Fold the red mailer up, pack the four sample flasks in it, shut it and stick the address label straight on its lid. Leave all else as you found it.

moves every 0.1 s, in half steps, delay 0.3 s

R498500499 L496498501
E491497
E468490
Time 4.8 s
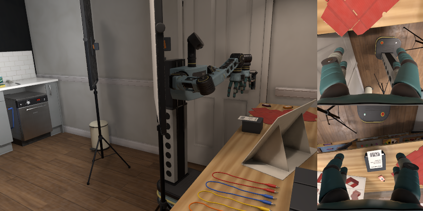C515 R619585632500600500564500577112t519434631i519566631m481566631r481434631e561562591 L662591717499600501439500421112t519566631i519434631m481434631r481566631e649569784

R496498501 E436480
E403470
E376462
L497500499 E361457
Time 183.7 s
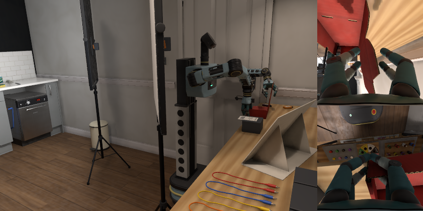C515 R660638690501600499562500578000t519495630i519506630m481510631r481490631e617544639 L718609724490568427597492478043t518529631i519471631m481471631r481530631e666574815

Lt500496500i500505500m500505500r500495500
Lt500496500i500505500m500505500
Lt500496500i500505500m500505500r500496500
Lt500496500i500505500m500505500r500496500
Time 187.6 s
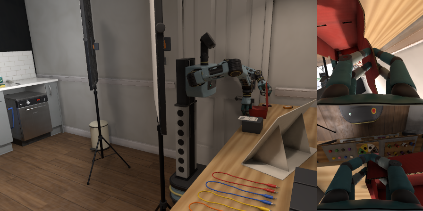C515 R660639690502600498562500578000t519496629i519505630m481509630r481491630e617545639 L712609727503558419591465479000t518509629i519495630m481498628r481511630e657556822

L517458549505498509500t500504500i500497500m500496500r500504500
L508460552504494511500t500512500i500487500m500485500r500510500
L495472539503488516500t500516500i500481500m500480501r500515499
L487482525503482524500t500511501i500485501m500483502r500514500
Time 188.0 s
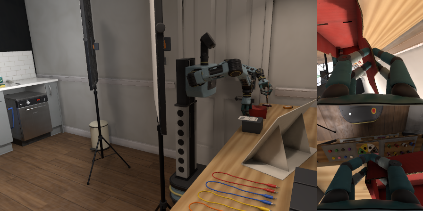C515 R660639690502600498562500579000t519496629i519505630m481509630r481491630e617545639 L714605732500561421593472478003t518511630i519492630m481496629r481515631e657555822

L482488518502478529500r500505500
L484492515502476533500m500495501r500499500
L485494513502474535500
L486496510503474537500r500498500
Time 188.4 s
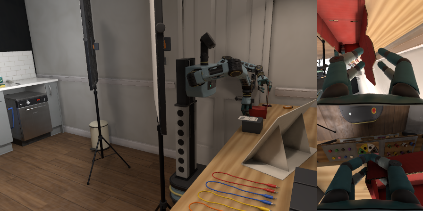C515 R660639690502600498562500578000t519496629i519505630m481509630r481491630e617545639 L713601737500562422597481485033t518525631i519476631m481478630r481528631e654550823

L488498508505472536500
L488502502505474538500
L488504493505474538500
L483506484506474540500
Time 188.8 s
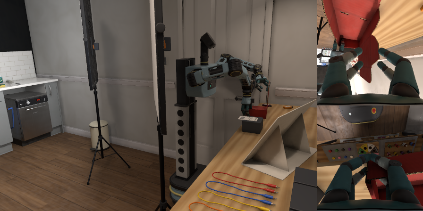C515 R660639690502600498562500578000t519496629i519505630m481509630r481491630e617545639 L710600740499563422600501500034t518525631i519475631m481475631r481526631e651545823

L478508477506474540500
L472512469507474542500
L467514462505474543500
L466518456505474543500
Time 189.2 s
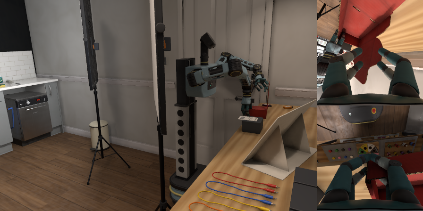C515 R660639690502600498562500578000t519496629i519505630m481509630r481491630e617545639 L708601739496565424596523516034t518525631i519475631m481475631r481526631e651541822

L463518453506476540500
L462520451506476540500
L462520451505476538500
L462522451505476538500
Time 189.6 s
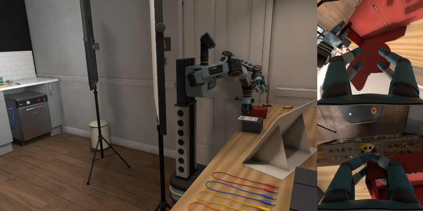C515 R660639690502600498562500578000t519496629i519505630m481509630r481491630e617545639 L702603733492566426584545531034t518525631i519475631m481475631r481526631e653539820

L461522449505476538500
L464524444505476536500
L468526437505478536500
L470530430504478534500
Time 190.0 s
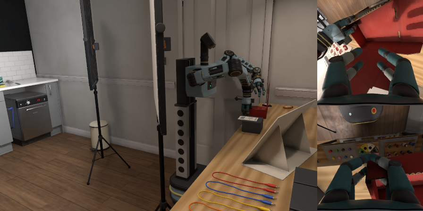C515 R660639690502600498562500578000t519496629i519505630m481509630r481491630e617545639 L696607725487567427567561543034t518525631i519475631m481475631r481526631e657538817

L473532427504480532500
L475532426503480530500
L476532428502482529500
L478530429501482525500
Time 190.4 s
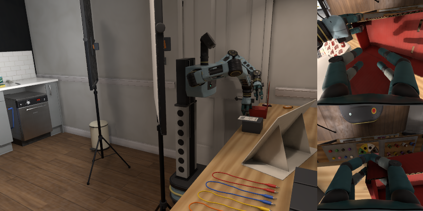C515 R660639690502600498562500578000t519496629i519505630m481509630r481491630e617545639 L690612715483566427547571553034t518525631i519475631m481475631r481526631e663537811

L482526434501484523500
L490516453
L494508475500494508500
hold
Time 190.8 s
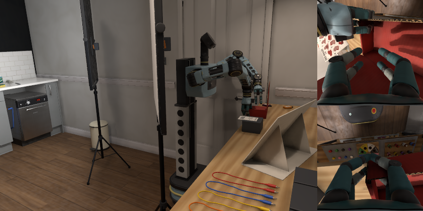C515 R660639690502600498562500578000t519496629i519505630m481509630r481491630e617545639 L686617703480565426529576559034t518525631i519475631m481475631r481525631e671538802

hold
hold
hold
hold
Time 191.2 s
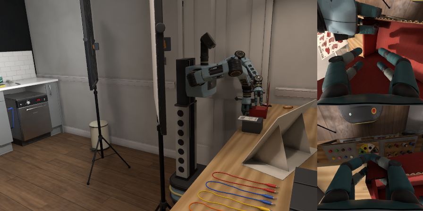C515 R660639690502600498562500578000t519496629i519505630m481509630r481491630e617545639 L685618699479564426522577560034t518525631i519475631m481475631r481525631e675539797

L501502498
L503502497
hold
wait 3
L500504487500498500500
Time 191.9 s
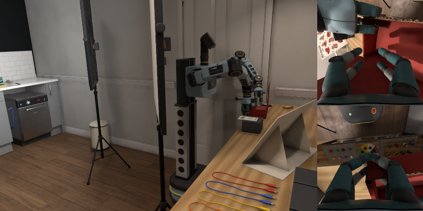C515 R660639690502600498562500578000t519496629i519505630m481509630r481491630e617545639 L685619698479564426522577560034t518525631i519475631m481475631r481525631e675539797

L499508475501496502500
L498514465501494504500
L498518461501492504500
L498522459500490506500
L496524459500488506500
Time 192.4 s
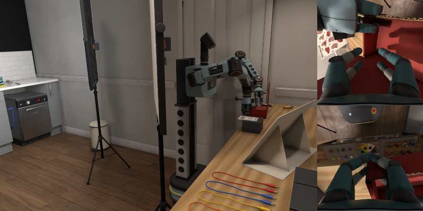C515 R660639690502600498562500578000t519496629i519505630m481509630r481491630e617545639 L685619697480564426522577560034t518525631i519475631m481475631r481525631e676540795

L493526462499490504500
L490526467
L489526472500496500500
L489524478
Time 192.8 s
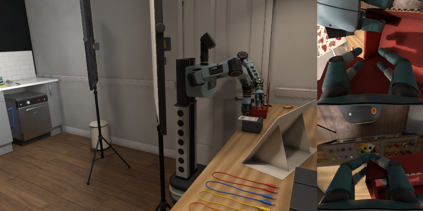C515 R660639690502600498562500578000t519496629i519505630m481509630r481491630e617545639 L685623690481563425516577561034t518525631i519475631m481475631r481525631e679542790

L494518487
hold
hold
L499500498
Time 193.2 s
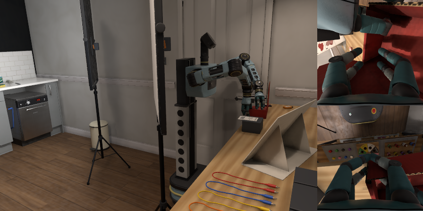C515 R660639690502600498562500578000t519496629i519505630m481509630r481491630e617545639 L683627686483563424514577562034t518525631i519475631m481475631r481525631e682545785

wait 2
L499504498
L499514498
L500520500
L500522500
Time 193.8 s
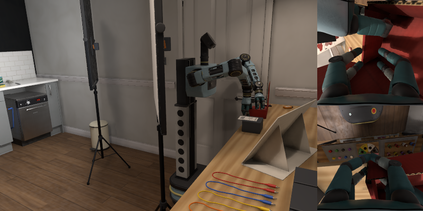C515 R660639690502600498562500578000t519496629i519505630m481509630r481491630e617545639 L683628685483563424514578562034t518525631i519475631m481475631r481525631e682546785

L501520502
L500520500
L500518500i500505499
L502514499i500509499
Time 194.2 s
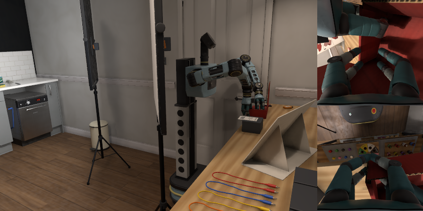C515 R660639690502600498562500578000t519496629i519505630m481509630r481491630e617545639 L683630685483563424514578561038t518525631i519471631m481475631r481525631e683548785

L502514499i500512499
L502516499i500515499
L501516498i500517499
L501516498i500520498
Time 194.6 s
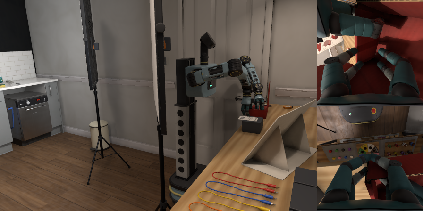C515 R660639690502600498562500578000t519496629i519505630m481509630r481491630e617545639 L683632686483562424513578561045t518525631i519465631m481475631r481525631e683550786

L501518496i500523497
L501518496i500526497
L501518496i500528496
L501520496i500531495
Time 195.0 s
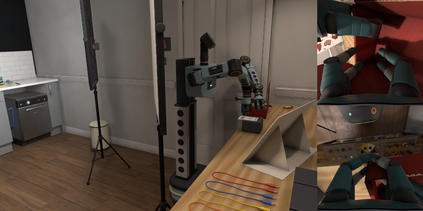C515 R660639690502600498562500578000t519496629i519505630m481509630r481491630e617545639 L683632686483562423513579560047t518525631i519462632m481475631r481525631e683551786

Li500533494
Li500536493
Li500538492
Li500540491
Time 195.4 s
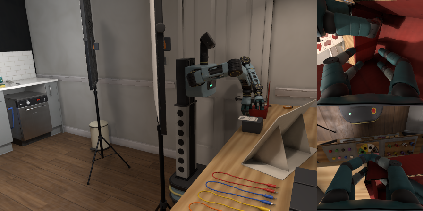C515 R660639690502600498562500578000t519496629i519505630m481509630r481491630e617545639 L683633686482561423513579560047t518525631i519462632m481475631r481525631e683551786

Li500542490
Li500544488
Li500545487
L501522498i500546486
